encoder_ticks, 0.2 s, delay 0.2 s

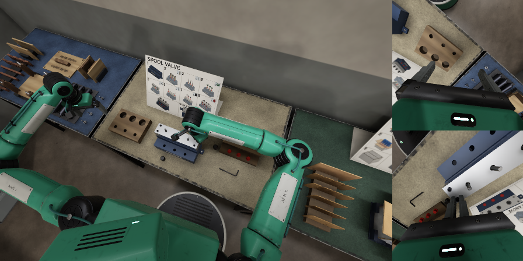R joints 85 16 -83 106 -94 97 121, 482 30 136, 0 0 -100, 52 85 0, 8. L joints 95 89 -78 113 97 -105 -133, 432 518 231, 0 0 -100, -37 93 0, 110. Torso joints 597. Base. Camera 209 -113 942, 36 18 -92, 31 -95 -7
3010,2227,1106,3258,983,3151,3428,8,3127,3059,1156,3333,3147,853,533,110,597,0,0,2048

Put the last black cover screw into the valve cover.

2999,2224,1116,3256,976,3162,3920,23,3127,3059,1156,3333,3147,853,533,110,597,0,0,2048
